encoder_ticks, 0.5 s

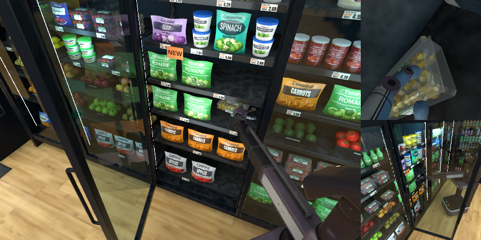R joints 8 110 110 -60 -37 -120, 878 -252 60, 72 -63 -29, -29 12 -95, 71, tips 0 -8 150, 90 52 134, -16 9 108. Torso joints 582. Camera -148 575 999, 72 -27 -63, -36 -93 -1
2144,110,110,1362,1630,679,71,0,-8,150,90,52,134,-16,9,108,582

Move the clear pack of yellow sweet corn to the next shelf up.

2154,113,113,1369,1627,674,58,0,0,147,92,53,132,-16,9,108,582
